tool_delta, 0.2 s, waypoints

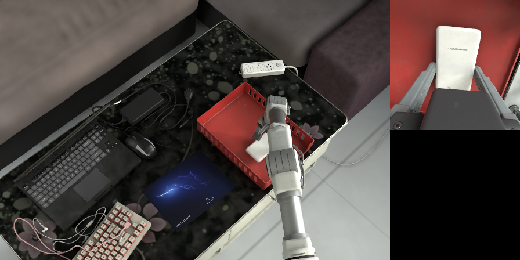R 323 1798 1035, 0 100 0, 69 0 -73, 67. Camera 1831, 3 86 52, 100 -4 0

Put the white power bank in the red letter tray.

R501501514500500500490
